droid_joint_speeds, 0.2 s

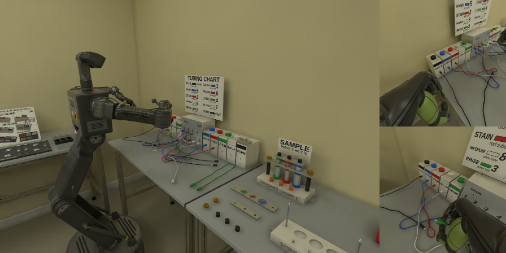R joints 78 52 -80 112 80 -53 48, 462 -88 1024, -24 38 -89, 92 38 -8, 2, tips 17 34 106, 18 56 108, 7 45 63, -10 43 56, -22 42 51. L joints 38 92 -37 102 120 -55 -4, 424 375 1069, -11 -43 -90, -97 26 0, 17, tips 17 -24 106, 17 -69 108, 6 -44 74, -10 -40 66, -22 -39 59. Torso joints 471. Base. Camera -274 -1339 1445, 60 75 -28, 78 -62 -1

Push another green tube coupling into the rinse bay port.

[-0.02, -0.28, -0.07, 0.11, -1.02, -0.32, 1.63, 1.00, 0.000, 0.000, 0.000, 0.000, 0.000, 0.000, 0.000, 0.000, 0.000, 0.000, 0.000, 0.000, 0.000, 0.000, 0.000, 0.00, 0.00, 0.00, 0.00, 0.00, 0.00, 0.00, 0.82, 0.000, 0.000, 0.000, 0.000, 0.000, 0.000, 0.000, 0.000, 0.000, 0.000, 0.000, 0.000, 0.000, 0.000, 0.000, 0.000, 0.000, 0.000, 0.00]
